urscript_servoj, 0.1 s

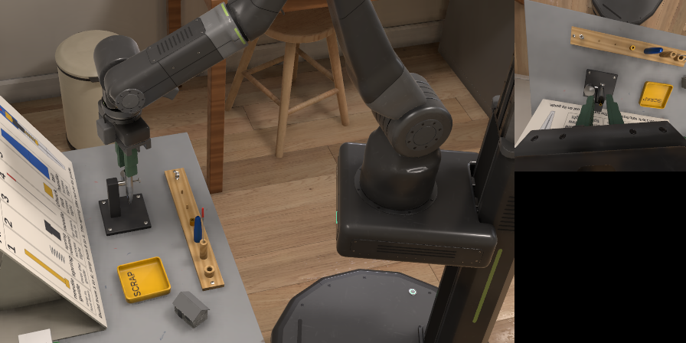R joints -21 38 80 0 62 164, 569 121 928, 0 0 -100, -60 80 0, 20. Torso joints 419. Camera 308 1238 1991, 2 -73 -69, -100 -7 5
servoj([-0.3581, 0.6636, 1.4050, -0.0009, 1.0759, 2.8595])
rq_move(208)
set_torso([0.419])

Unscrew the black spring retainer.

servoj([-0.3598, 0.6634, 1.4045, -0.0010, 1.0777, 2.8615])
rq_move(255)
